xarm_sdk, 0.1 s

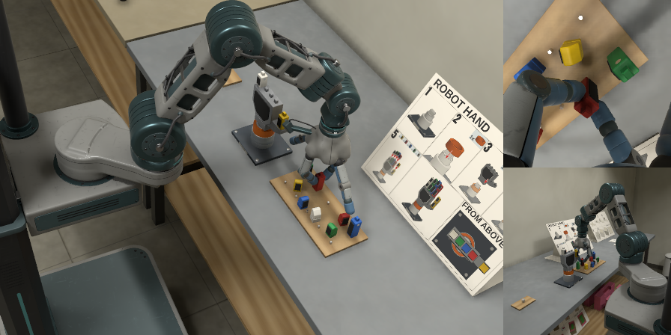R 553 -212 904, 0 0 -100, 100 7 0, 12, tips 0 -16 155, 121 0 141, 0 16 156, -121 0 141. Base. Camera -135 -1031 2044, 35 58 -73, 90 -43 9
arm.set_servo_cartesian([552.7, -211.7, 904.2, -179.9, -0.1, 93.8])
arm.set_gripper_position(66)
arm.move_thumb(0.0, -15.6, 155.5)
arm.move_index(120.6, 0.0, 140.9)
arm.move_middle(0.0, 15.7, 155.9)
arm.move_ring(-120.8, 0.0, 140.8)
base.move(0.0, 0.0, 0.0)

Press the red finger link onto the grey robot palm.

arm.set_servo_cartesian([552.1, -210.6, 941.1, -179.9, -0.1, 93.8])
arm.set_gripper_position(0)
arm.move_thumb(0.0, 12.0, 137.2)
arm.move_index(113.6, 0.0, 145.8)
arm.move_middle(0.0, -24.6, 123.1)
arm.move_ring(-113.8, 0.0, 145.7)
